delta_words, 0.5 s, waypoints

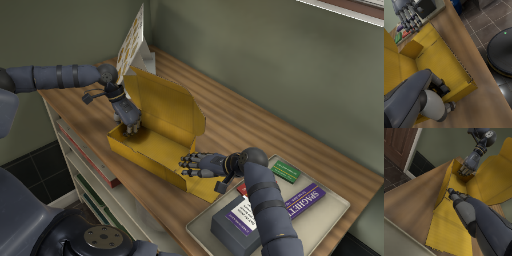R 62 727 575, -8 99 8, -75 -11 65, 29, tips 55 104 74, 26 142 99, 4 154 102, -18 145 97, -39 121 88. L -223 734 807, -19 97 14, -81 -24 54, 4, tips 15 -32 123, 19 -50 122, 4 -51 122, -12 -51 120, -28 -54 109. Base. Camera 1653, 2 66 75, 100 -3 0

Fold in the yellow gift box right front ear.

R left 13 up 19 near 63 tipnear 2 ccw 8 tipright 2 open 1t501500500i501503497m500500500r500500500l500501497 L left 2 down 14 away 2 tipleft 1 close 4t504467485i501513494m500504498r500501500l500500500 B500500500
